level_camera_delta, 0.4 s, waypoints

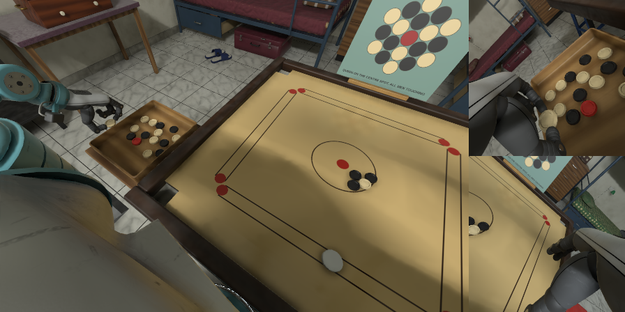R 398 274 51, 0 100 0, 67 0 74, 96, tips 15 -12 123, 21 106 124, 4 106 125. L -369 409 415, 0 100 0, -49 0 -87, 15, tips 17 -25 107, 17 -67 108, 6 -44 68. Camera 1144, 0 81 59, 100 0 0

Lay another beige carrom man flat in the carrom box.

R500500500 L488559500500500501496t500498499i501504499m500499497
